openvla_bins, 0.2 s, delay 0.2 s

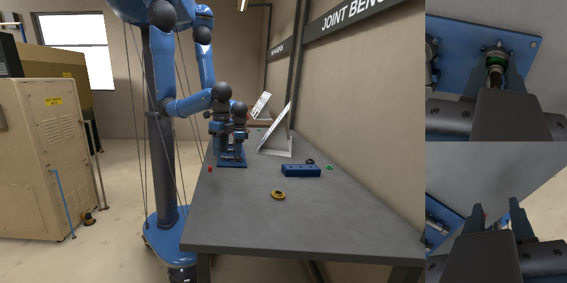R 32 37 770, 0 95 31, -63 24 -74, 38. L 129 58 1000, 0 95 31, -8 31 -95, 29. Base. Camera 424, 0 -95 -31

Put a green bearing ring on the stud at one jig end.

128 128 128 128 128 128 103 128 128 128 128 128 128 115 128 128 128
